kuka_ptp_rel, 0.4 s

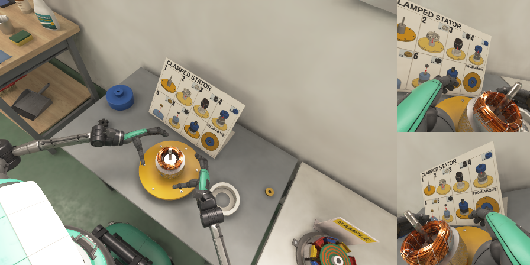R joints 38 65 -47 123 64 -23 70, 480 -73 126, 3 87 -50, 100 0 5, 96, tips 15 -29 113, 21 122 114, 4 122 115, -13 123 111, -29 119 91. L joints 32 61 -39 122 66 -28 64, 484 72 134, 3 -86 -50, -100 0 -6, 96, tips 15 29 113, 21 -122 113, 4 -123 114, -13 -124 111, -29 -119 90. Torso joints 263. Base. Camera 202 -225 932, 48 21 -85, 54 -84 10

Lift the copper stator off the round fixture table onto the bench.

R: PTP_REL {A1 -3.72, A2 -4.34, A3 -0.92, A4 -2.76, A5 -3.41, A6 6.32, A7 0.02}
R: SET_thumb({thumb_x -0.1, thumb_y 4.9, thumb_z 2.4})
R: SET_index({index_x 0.0, index_y -4.6, index_z 2.1})
R: SET_middle({middle_x 0.1, middle_y -2.6, middle_z 2.0})
R: SET_ring({ring_x 0.1, ring_y -4.2, ring_z 2.5})
R: SET_little({little_x 1.2, little_y -3.6, little_z 3.2})
L: PTP_REL {A1 -3.39, A2 -3.24, A3 -1.98, A4 -2.44, A5 -0.55, A6 7.39, A7 -2.89}
L: SET_thumb({thumb_x -0.1, thumb_y -3.3, thumb_z 2.2})
L: SET_index({index_x 0.1, index_y 3.7, index_z 3.1})
L: SET_middle({middle_x 0.0, middle_y 4.5, middle_z 3.1})
L: SET_ring({ring_x 0.0, ring_y 4.0, ring_z 2.9})
L: SET_little({little_x 0.7, little_y 3.3, little_z 2.9})
